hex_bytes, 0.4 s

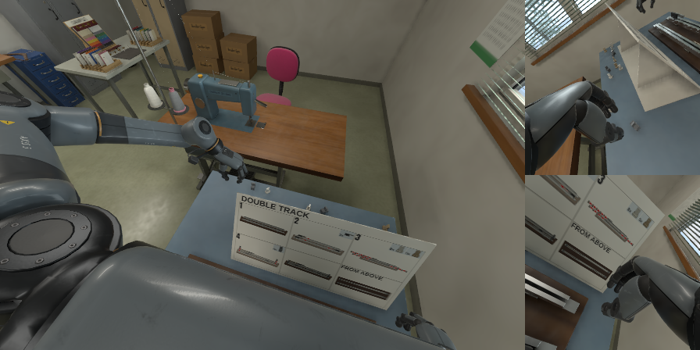R 370 615 -74, 0 100 0, 37 0 93, 29, tips 17 24 123, 26 69 125, 6 70 124, -13 40 66. L -115 561 389, -9 99 -9, -99 -8 7, 29, tips 17 -24 124, 26 -70 125, 6 -69 124, -13 -40 66. Base. Camera 744, 0 81 59, 100 0 0

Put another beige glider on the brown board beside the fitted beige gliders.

800800800800800800B0F80080080080080080080080080080080080083926A89181F7B9A82B05800800800800800800800800800800800800800800800
